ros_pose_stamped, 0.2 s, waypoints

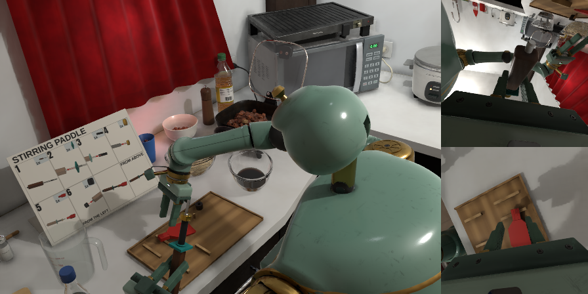R 608 -82 984, 10 39 -91, 96 -29 -2, 45. L 392 93 1070, 0 -99 16, 100 1 1, 26. Base. Camera -174 564 1801, 56 -65 -51, -79 -61 -8
right_pose: {position: {x: 0.6078, y: -0.0817, z: 0.9841}, orientation: {x: -0.787, y: -0.581, z: -0.159, w: 0.133}}
right_gripper: {position: 0.0452}
left_pose: {position: {x: 0.3917, y: 0.0932, z: 1.0698}, orientation: {x: 0.459, y: 0.455, z: -0.535, w: 0.544}}
left_gripper: {position: 0.0263}
base: {forward: 0.0000, left: 0.0000, turn_left: 0.000}

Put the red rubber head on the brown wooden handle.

right_pose: {position: {x: 0.6112, y: -0.0742, z: 0.9606}, orientation: {x: -0.789, y: -0.580, z: -0.163, w: 0.123}}
left_pose: {position: {x: 0.3917, y: 0.0932, z: 1.0699}, orientation: {x: 0.459, y: 0.455, z: -0.535, w: 0.544}}
left_gripper: {position: 0.0002}
base: {forward: 0.0000, left: 0.0002, turn_left: 0.000}
